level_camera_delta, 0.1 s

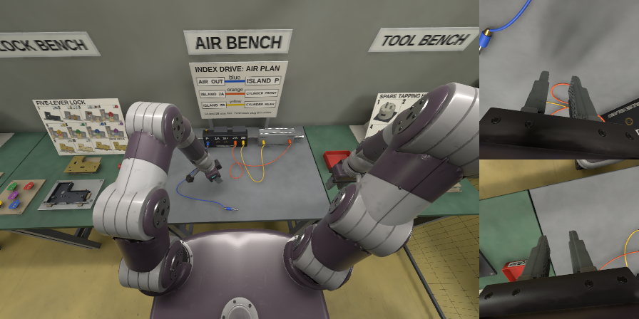R 357 583 299, 0 100 5, -100 0 -3, 31. L -102 703 403, 23 97 12, -44 -1 90, 32. Base. Camera 784, 0 81 58, 100 0 0

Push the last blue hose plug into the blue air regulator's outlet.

R500500500500500500500 L521505442500534498500
